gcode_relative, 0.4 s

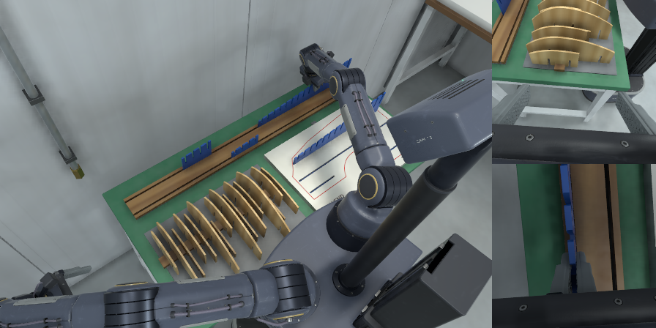R 579 -606 47, -4 -34 -94, -99 11 0, 6. L 395 510 211, -9 -76 -64, -99 11 0, 110. Base. Camera -22 465 1191, 37 -42 -83, -69 -72 5

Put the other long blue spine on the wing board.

T1 G91 G1 X0.4 Y1.9 Z36.1 A0.0 B0.0 C0.0 S0.0
T2 G91 G1 X0.2 Y-0.3 Z0.1
